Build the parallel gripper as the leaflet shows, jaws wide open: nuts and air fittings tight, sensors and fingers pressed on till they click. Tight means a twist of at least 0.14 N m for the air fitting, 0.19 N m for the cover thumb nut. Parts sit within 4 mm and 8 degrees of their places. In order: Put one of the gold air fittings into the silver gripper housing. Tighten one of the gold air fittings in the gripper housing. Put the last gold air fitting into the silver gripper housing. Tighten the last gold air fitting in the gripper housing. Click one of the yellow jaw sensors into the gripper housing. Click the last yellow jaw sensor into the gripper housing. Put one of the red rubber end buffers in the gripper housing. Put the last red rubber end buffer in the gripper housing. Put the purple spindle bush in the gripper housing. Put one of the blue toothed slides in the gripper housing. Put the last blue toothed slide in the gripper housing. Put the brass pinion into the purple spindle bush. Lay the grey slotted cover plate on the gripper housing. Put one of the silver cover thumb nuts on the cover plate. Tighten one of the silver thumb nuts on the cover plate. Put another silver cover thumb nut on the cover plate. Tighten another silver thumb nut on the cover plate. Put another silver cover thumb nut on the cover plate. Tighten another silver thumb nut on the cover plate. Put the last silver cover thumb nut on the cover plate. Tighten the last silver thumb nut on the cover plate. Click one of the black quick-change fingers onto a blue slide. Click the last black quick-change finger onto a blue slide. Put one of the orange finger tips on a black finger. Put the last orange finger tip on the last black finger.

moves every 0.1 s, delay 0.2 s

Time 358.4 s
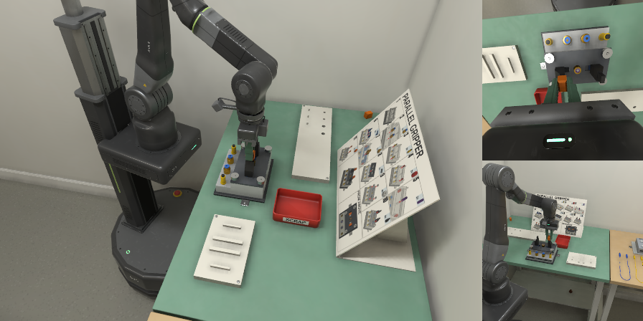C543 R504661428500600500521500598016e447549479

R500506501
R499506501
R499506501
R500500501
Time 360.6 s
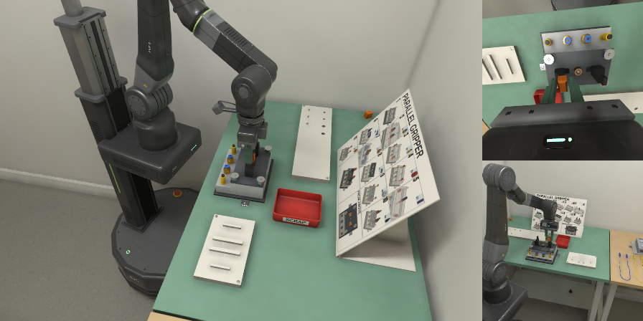C543 R504661428500600500521500598024e447549479

R542496535501495497500
R545504536501495496500
R547510537502494495500
R548512538502493494500
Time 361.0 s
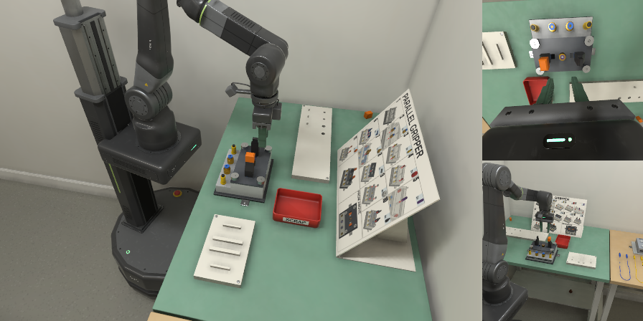C543 R516653438503600501516499599035e448548483

R547513538502493494500
R547512538502493494500
R548511538501492494500
R549512539501492494500
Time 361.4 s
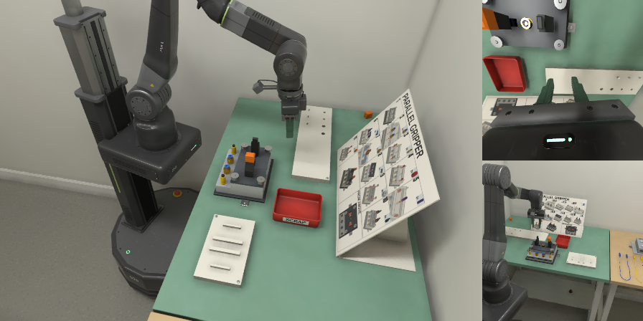C543 R536658454510599504506496600035e459551485

R550512539501492493500
R550513539501492493500
R549512539501492493500
R549511538501492493500
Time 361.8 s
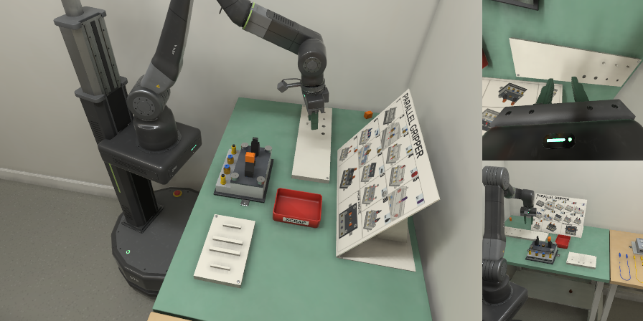C543 R558663471517598506494495600035e472557490

R548510538501492493500
R547510538500492493500
R547510537500493493500
R546511537500493493500
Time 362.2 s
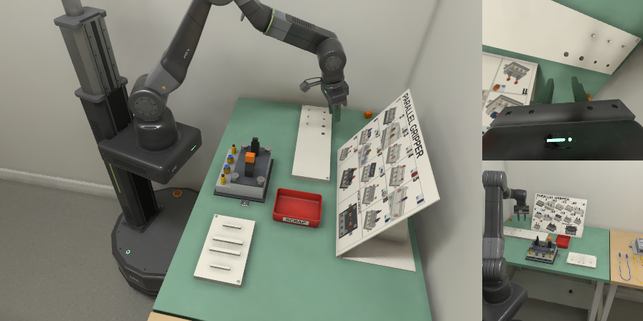C543 R579668488525596510482495598035e485565496

R547512537500494493500
R548512537500494494500
R547512537500494494500
R542512535500495495500
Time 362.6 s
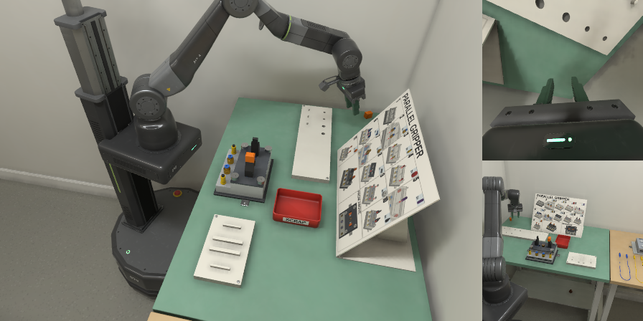C543 R600673505532594512471497596035e497577504

R531514525500497496500
R519515514500498497500
R509511505
R502505501
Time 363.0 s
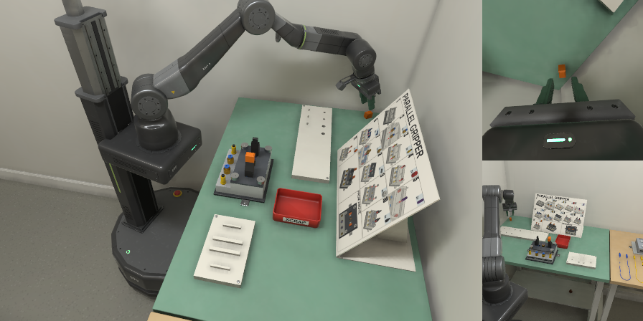C543 R617679520537592514465500593035e509592511

hold
hold
R499499499
hold
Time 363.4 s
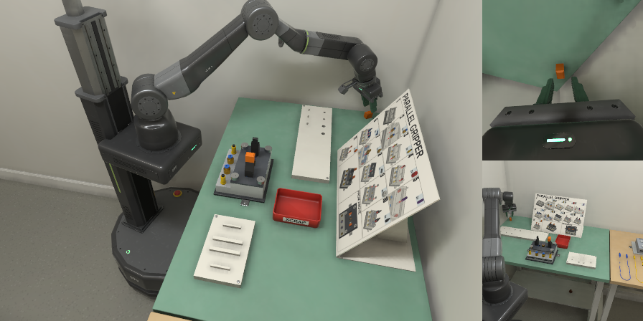C543 R620683521538591515464500593035e511595512

hold
R499499500
R499501500
R499508498500501500500
R500516497500502500500
R500517498
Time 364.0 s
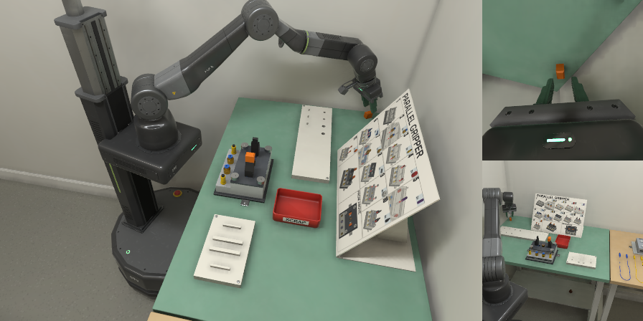C543 R620684521538591515464500593035e511595512

R499513499
R498506499
hold
hold
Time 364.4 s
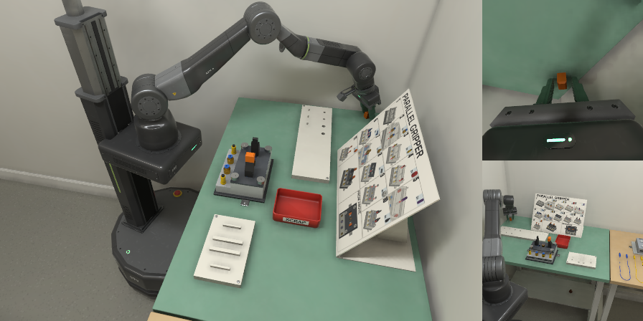C543 R620690520538592514465500594035e513598512

R499499500500500500465
hold
hold
R499498499
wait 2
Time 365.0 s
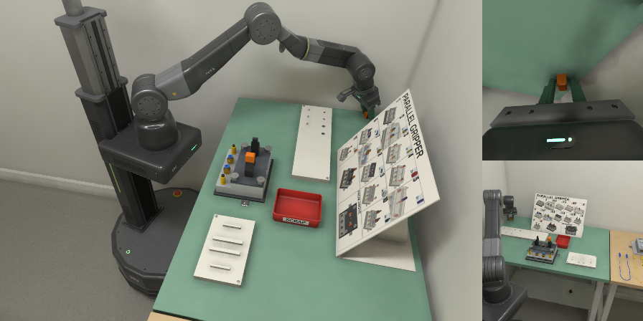C543 R620691520538592514465500594018e513599512

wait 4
R498498499
hold
hold
hold
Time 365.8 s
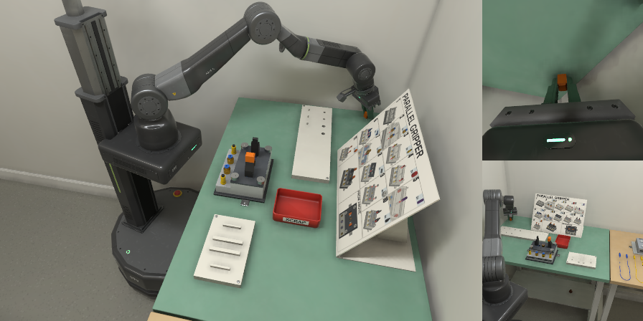C543 R620690520538592514465500594016e513599512

R499492500
R497484498
R486476491500502499500
R472474483500503500500
R460474476500504501500
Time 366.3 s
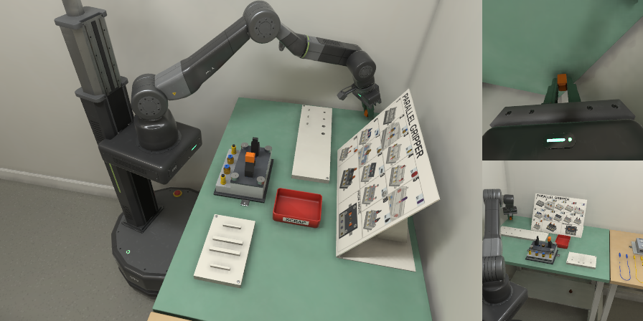C543 R620687520538591514465500594016e512597512

R452478471500506501500
R448482469500507501500
R447484468499507501500
R447484466499507501500
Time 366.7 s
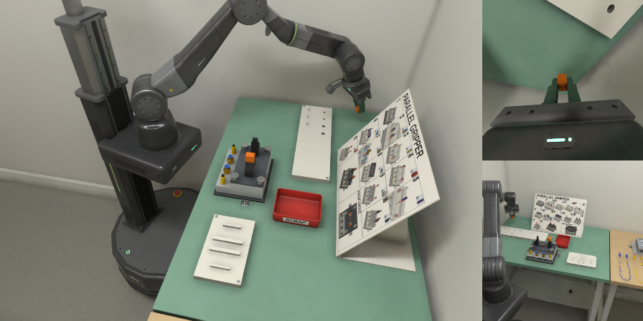C543 R604677510539591512472500596016e499579507

R447484466500508501500
R447484465500509501500
R448484465500509501500
R448484465500509501500
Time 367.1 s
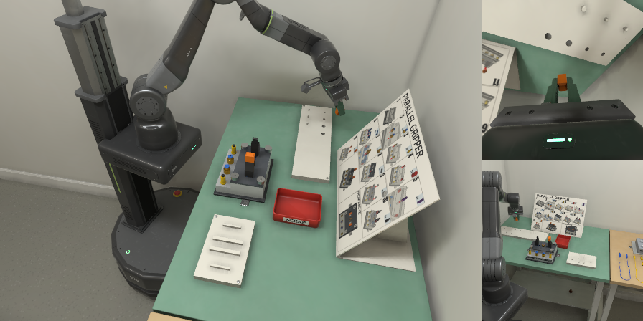C543 R582670496540592507482500598016e483564500

R448485466500508501500
R447486466499508500500
R447486466499509500500
R447486466500509500500
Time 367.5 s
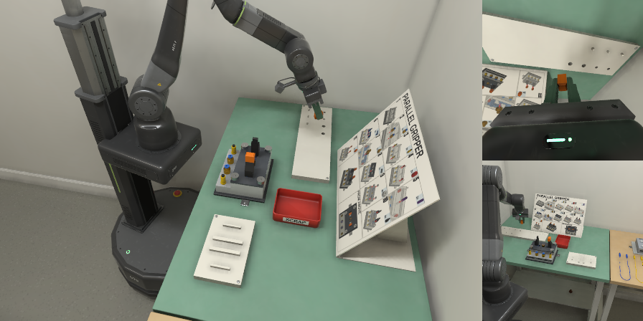C543 R560664481540592502495499600016e464553495

R446486466500508500500
R446485466500507500500
R447484466499507501500
R449486465499507501500
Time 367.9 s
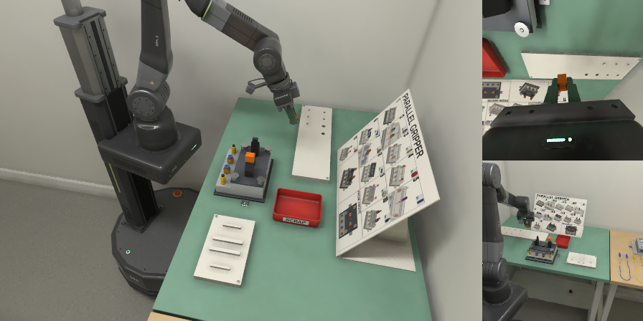C543 R537658466541591497508500600016e444547492

R452489467500506500500
R463497474500504500500
R476504483
R489507491499501501500
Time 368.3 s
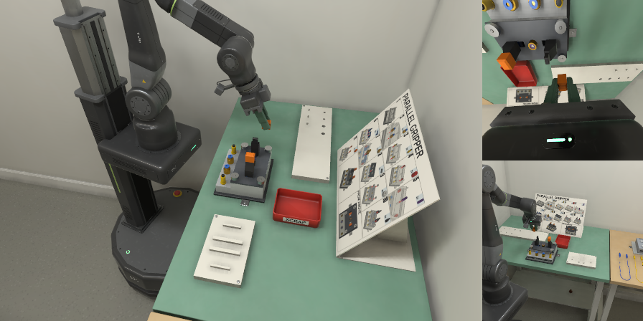C543 R515652452541591493517499599016e425544493

R497505497
R500504500500501500500
R501502501
R501501501
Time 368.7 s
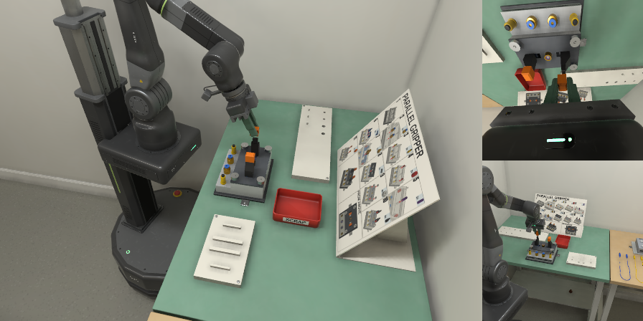C543 R508654447540591492519500598016e424544493

R500501501
hold
hold
hold
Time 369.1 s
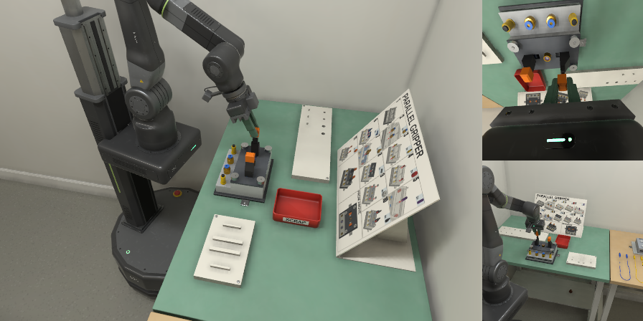C543 R508655447540591492520500598016e424544493

hold
hold
R501500500
hold
R501500500
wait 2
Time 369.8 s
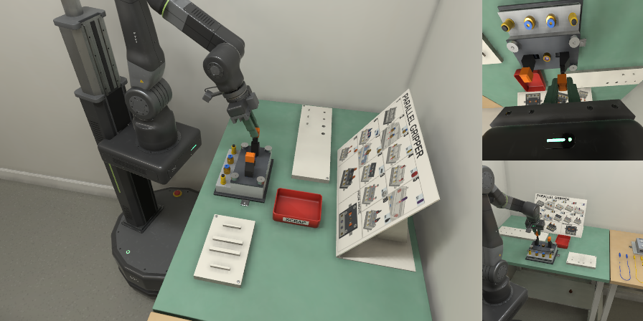C543 R509655447540591492520500598016e424544493

R500500501
R500503501
R500505501500501500500
R500505501
R500505501
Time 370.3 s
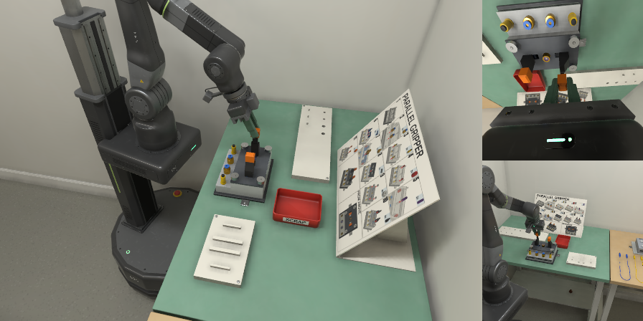C543 R509656448540591492520500598016e425544493

R499506500
R499506500
R500505500
R500505500
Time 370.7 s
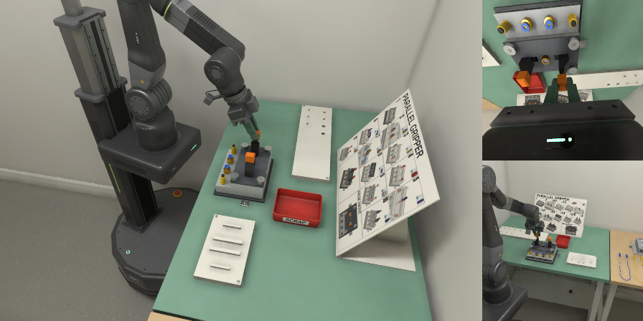C543 R509658448540591492520500598016e427544492

R500505500
R500505500
R500505501
R500506501
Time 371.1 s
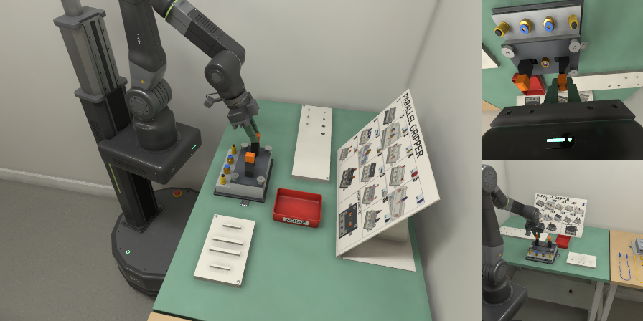C543 R509661448540591492521500598016e429545491

R500505500
R499503500
R500499500
hold
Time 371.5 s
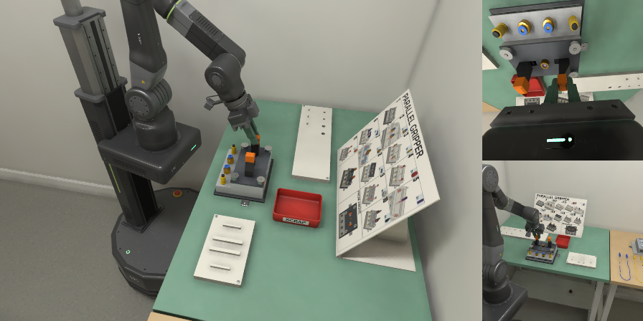C543 R509662448540591491520500598016e430545491

hold
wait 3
R499500500500501500515
R499500500500501500508
hold
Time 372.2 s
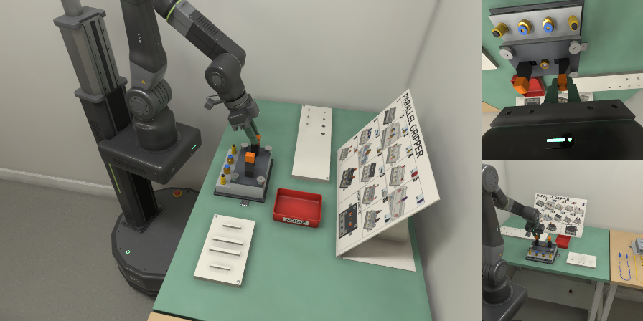C543 R509662448540591492521500598016e430545491

hold
hold
hold
hold
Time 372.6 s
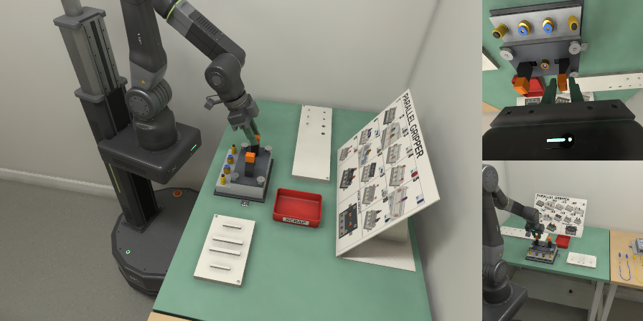C543 R509662448540591491521500598024e430545491

hold
R500489500
R499477501501500501540
R495469502502500506540
R491467503503500512540
R488468505503500516540
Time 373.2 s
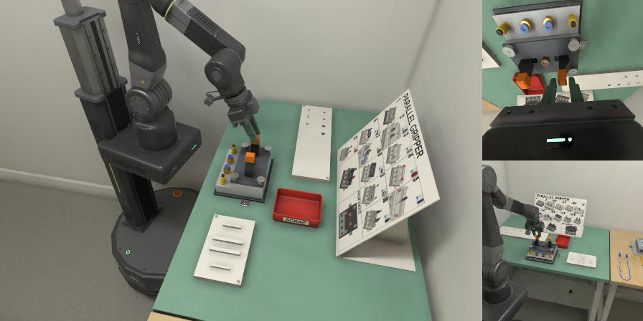C543 R509658448539592492521500598024e426544492

R484472507503500517540
R481476510503500517540
R479480511504500516540
R481483509503500512533
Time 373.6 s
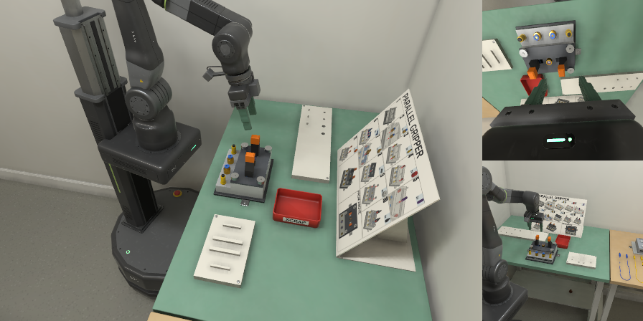C543 R504644450520598496521500598064e421544494

R485487507502500508500
R491493504501499505500
hold
R500500500
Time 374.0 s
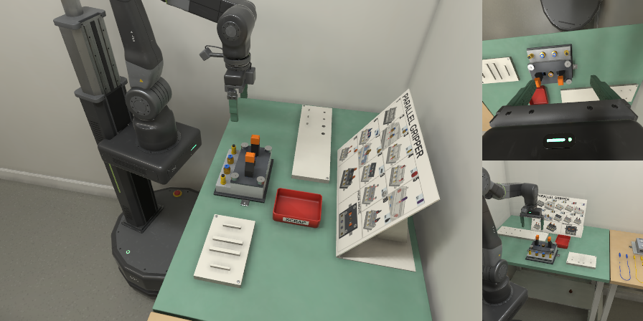C543 R496636454502600499522500598109e419544495

hold
hold
hold
hold
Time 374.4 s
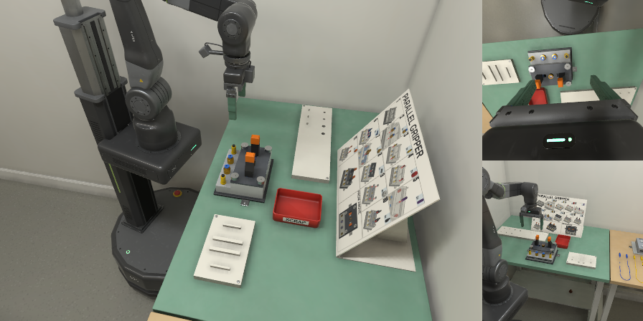C543 R495636454500600500521500598109e419544495

hold
hold
hold
hold
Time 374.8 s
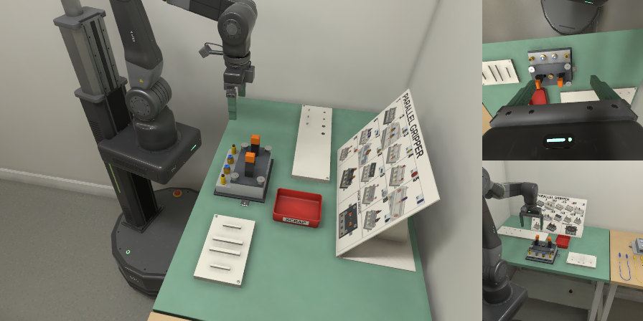C543 R495636454500600500521500598109e419544495

hold
hold
hold
hold
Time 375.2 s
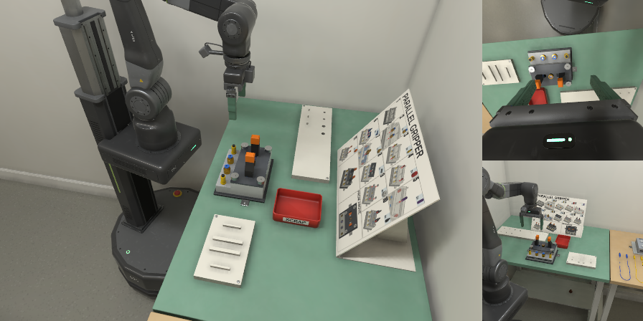C543 R495636454500600500521500598109e419544495

done
